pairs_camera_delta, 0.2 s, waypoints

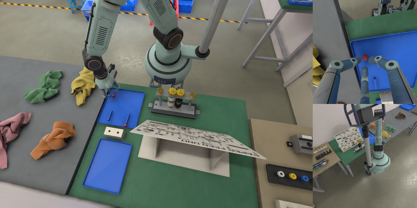R -254 -66 811, 2 48 88, 65 66 -38, 22, tips 0 -19 146, 16 9 146, -17 10 147. Base. Camera 1484, -3 -48 -88

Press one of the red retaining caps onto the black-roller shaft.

position x=+1 y=+15 z=+28 rotation rx=+0.0 ry=+0.0 rz=+0.0 grip=-1 thumb thumb_x=+0 thumb_y=+0 thumb_z=+0 index index_x=+0 index_y=+1 index_z=+0 middle middle_x=+0 middle_y=+0 middle_z=+0 | base forward=-1 left=+0 turn_left=+0.0
